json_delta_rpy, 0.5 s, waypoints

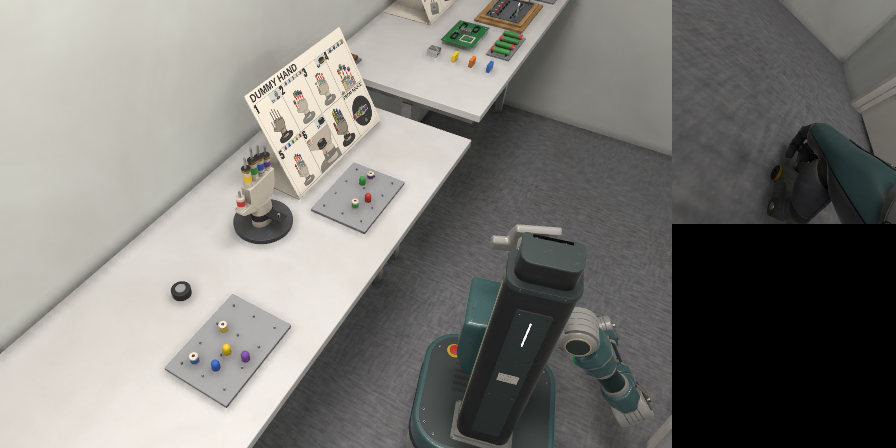R 467 -344 24, 0 0 -100, 97 -25 0, 20, tips 17 22 107, 17 71 108, 7 44 74, -10 40 66, -21 39 59. Base. Camera -920 183 1809, 67 20 -71, 29 -96 0

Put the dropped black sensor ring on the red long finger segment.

{"arm": {"position": {"x": -2.5, "y": -1.8, "z": -25.7}, "thumb": {"thumb_x": -0.1, "thumb_y": 0.0, "thumb_z": 0.0}, "middle": {"middle_x": 0.0, "middle_y": 0.0, "middle_z": 0.1}, "ring": {"ring_x": 0.0, "ring_y": 0.0, "ring_z": -0.6}, "little": {"little_x": -0.3, "little_y": 0.4, "little_z": -0.2}}}
